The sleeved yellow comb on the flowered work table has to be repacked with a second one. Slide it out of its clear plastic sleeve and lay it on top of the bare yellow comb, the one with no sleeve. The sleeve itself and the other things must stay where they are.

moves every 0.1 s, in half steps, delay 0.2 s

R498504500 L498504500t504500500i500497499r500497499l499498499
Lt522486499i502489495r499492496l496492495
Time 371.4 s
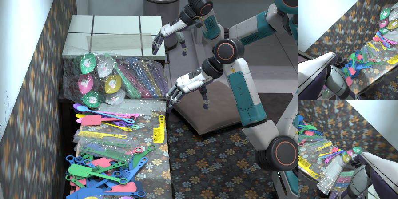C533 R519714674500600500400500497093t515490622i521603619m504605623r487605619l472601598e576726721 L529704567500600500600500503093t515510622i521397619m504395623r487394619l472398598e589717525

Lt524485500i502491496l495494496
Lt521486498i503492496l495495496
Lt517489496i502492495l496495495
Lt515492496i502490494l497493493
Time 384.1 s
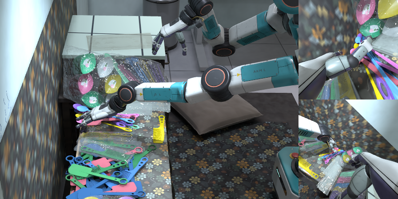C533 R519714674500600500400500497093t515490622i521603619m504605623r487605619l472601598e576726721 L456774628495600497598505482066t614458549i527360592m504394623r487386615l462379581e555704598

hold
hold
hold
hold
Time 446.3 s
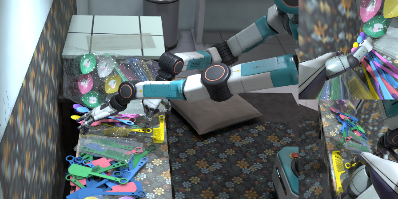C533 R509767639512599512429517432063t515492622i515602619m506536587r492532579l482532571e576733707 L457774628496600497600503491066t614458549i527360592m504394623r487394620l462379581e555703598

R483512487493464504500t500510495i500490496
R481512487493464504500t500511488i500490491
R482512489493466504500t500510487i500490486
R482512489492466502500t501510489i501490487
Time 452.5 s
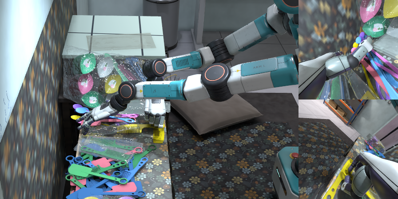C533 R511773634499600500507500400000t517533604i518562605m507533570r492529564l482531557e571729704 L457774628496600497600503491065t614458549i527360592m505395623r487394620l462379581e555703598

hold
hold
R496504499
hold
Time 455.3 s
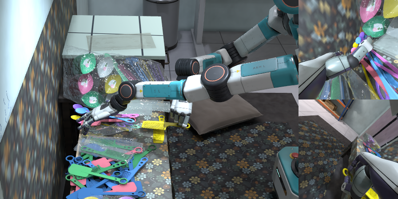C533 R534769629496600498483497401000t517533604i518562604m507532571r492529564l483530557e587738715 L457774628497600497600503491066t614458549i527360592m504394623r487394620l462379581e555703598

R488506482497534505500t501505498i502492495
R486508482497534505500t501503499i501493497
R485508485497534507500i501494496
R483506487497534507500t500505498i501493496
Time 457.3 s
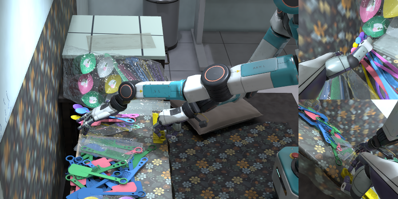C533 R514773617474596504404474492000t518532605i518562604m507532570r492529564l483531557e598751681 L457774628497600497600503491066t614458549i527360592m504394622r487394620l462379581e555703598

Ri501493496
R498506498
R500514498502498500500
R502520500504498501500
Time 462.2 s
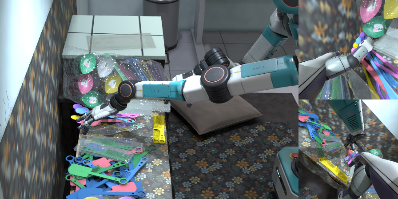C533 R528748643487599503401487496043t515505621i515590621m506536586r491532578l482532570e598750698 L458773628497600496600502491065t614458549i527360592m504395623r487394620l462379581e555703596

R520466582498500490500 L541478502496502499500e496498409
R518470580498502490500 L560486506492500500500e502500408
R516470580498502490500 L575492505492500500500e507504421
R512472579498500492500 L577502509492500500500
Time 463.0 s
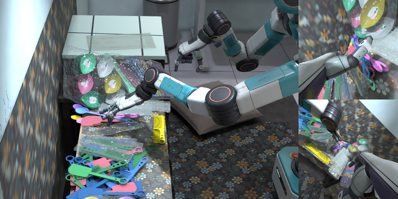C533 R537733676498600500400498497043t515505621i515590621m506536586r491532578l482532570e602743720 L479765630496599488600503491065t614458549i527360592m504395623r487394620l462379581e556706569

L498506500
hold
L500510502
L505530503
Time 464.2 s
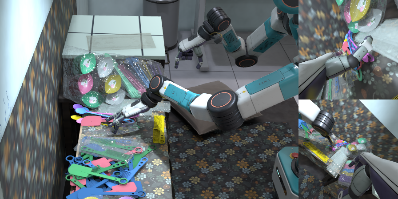C533 R538731679500600500400500497043t515505621i515590621m506536586r491532578l482532570e602740725 L485774630497599487600502491065t614458549i527360592m504395623r487394620l462379581e558711569

L487508476
L484508473
L485504476e496486482
L491498487
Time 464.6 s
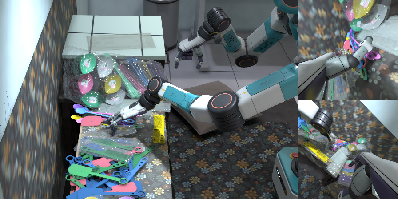C533 R538731679500600500400500497043t515505621i515590621m506536586r491532578l482532570e602740725 L483774627497599487600502491065t614458549i527360592m504394622r487394620l462379581e559711567

L499484494
L504456497
L504448497
L502474500
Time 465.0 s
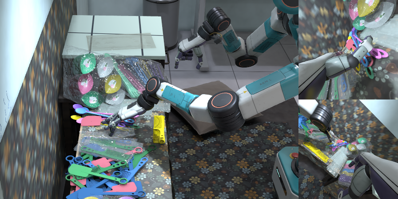C533 R537731679500600500400500497043t515505621i515590621m506536586r491532578l482532570e602740725 L482771624497599487600502491065t614458549i527360592m504395623r487394620l462379581e558709565

L500498498
hold
hold
hold
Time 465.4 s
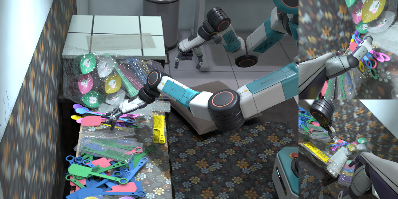C533 R537731679500600500400500497043t515505621i515590621m506536586r491532578l482532570e602740725 L483765624497599487600501491065t614458549i527360592m504395623r487394620l462379581e557706562

hold
L500504502
hold
L500504500
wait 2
L527510511492500502500
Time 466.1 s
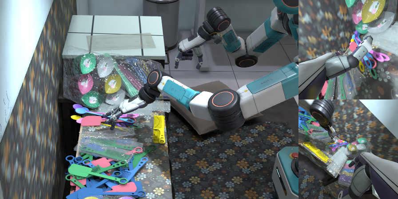C533 R538731679500600500400500497043t515505621i515590621m506536586r491532578l482532570e602740725 L483765624497599487600502491065t614458549i527360592m504395623r487394620l462379581e558706562

L555520520486500501500e502504500
L555530522490500500500
L540534515496500501500
L522534508
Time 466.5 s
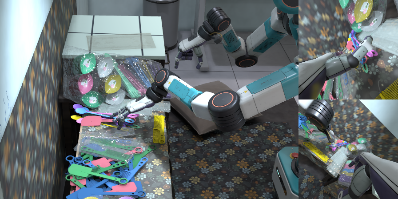C533 R538731679500600500400500497043t515505621i515590621m506536586r491532578l482532570e602740725 L490767626496598481600502491065t614458549i527360592m504395623r487394620l462379581e558707563

L509530502
L502524502
L498516500
L498510498
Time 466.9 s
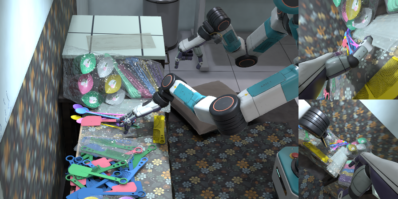C533 R538731679500600500400500497043t515505621i515590621m506536586r491532578l482532570e602740725 L495773628496598480600502491065t614458549i527360592m504395623r487394620l462379581e560711563

L499508494
L497506484
L493506475500500498500
L493506473
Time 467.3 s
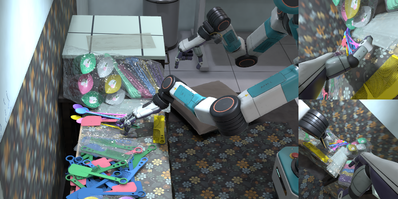C533 R538731679500600500400500497043t515505621i515590621m506536586r491532578l482532570e602740725 L495774627496598480600502491065t614458549i527360592m504395622r487394620l462379581e560712563

L494504479
L495500487
L497490495e496484489
L500468498e493474485
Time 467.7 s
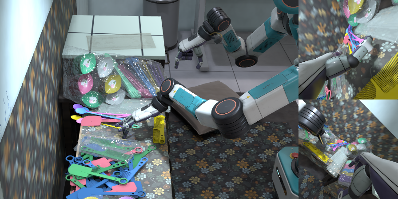C533 R538731679500600500400500497043t515505621i515590621m506536586r491532578l482532570e602740725 L494774622496598479600502491065t614458549i527360592m504394622r487394620l462379581e561711559

L502454498
L502472498
hold
hold
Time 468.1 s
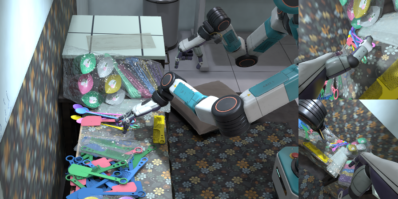C533 R538731679500600500400500497043t515505621i515590621m506536586r491532578l482532570e602740725 L494766621496598480600502491065t614458549i527360592m504395623r487394620l462379581e560707557

hold
L502474491502498500500
L508444478506496499500
L512432469508496498500
L515436462508496498500e509464443
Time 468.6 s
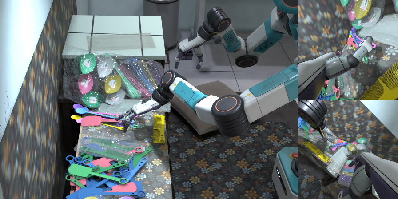C533 R537732680500600500400500497043t515505621i515590621m506536586r491532578l482532570e602740725 L495764620497598480600502491065t614458549i527360592m504395623r487394620l462379581e560706555

L521438453508496498500e516462438
L526440446508496498500e524466434
L529444439508496498500e531468433
L531448433507494496500e539468429
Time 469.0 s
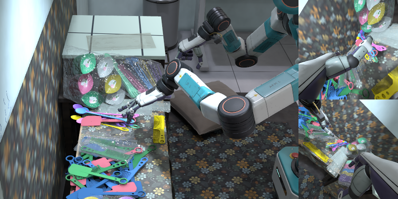C533 R537731680500600500400500497043t515505621i515590621m506536586r491532578l482532570e602740725 L499749612497599486600502494065t614458549i527360592m504395623r487394620l462379581e563700543

L536448425507494496500e548466425
L540454423505496497500e556466424
L541460420506496499500e565466426
L543462418508496498500
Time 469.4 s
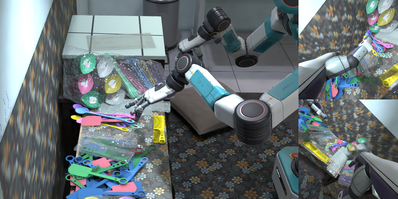C533 R537731679500600500400500497043t515505621i515590621m506536586r491532578l482532570e602740725 L506735597499600492600501498065t614458549i527360592m504395623r487394620l462379581e571693528

L543466418505496497500
L541472420505496497500
L538478427
L534482434504498497500
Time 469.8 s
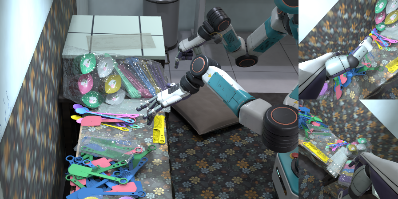C533 R538731679500600500400500497043t515505621i515590621m506536586r491532578l482532570e602740725 L516726580499600497600501501065t614458549i527360592m504395623r487394620l462379581e587687513

L519492462
hold
L498504498
L498502498
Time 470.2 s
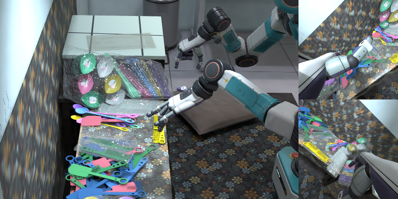C533 R538731679500600500400500497043t515505621i515590621m506536586r491532578l482532570e602740725 L523722567500600500600500503065t614458549i527360592m504395623r487394620l462379581e601682504

hold
hold
hold
hold
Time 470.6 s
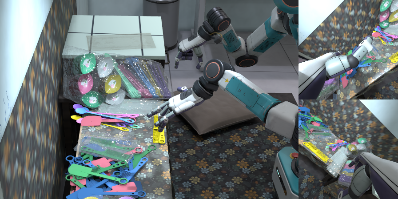C533 R538731679500600500400500497043t515505621i515590621m506536586r491532578l482532570e602740725 L524721566500600500600500503065t614458549i527360592m504395623r487394620l462379581e601682504

hold
hold
hold
hold
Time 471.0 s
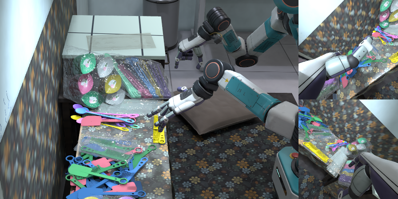C533 R537731679500600500400500497043t515505621i515590621m506536586r491532578l482532570e602740725 L524721566500600500600500503065t614458549i527360592m504395623r487394620l462379581e601682504

hold
hold
hold
hold
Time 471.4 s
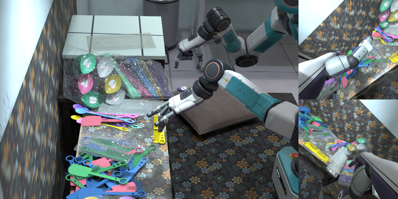C533 R537731679500600500400500497043t515505621i515590621m506536586r491532578l482532570e602740725 L524721566500600500600500503065t614458549i527360592m504395623r487394620l462379581e601682504

done
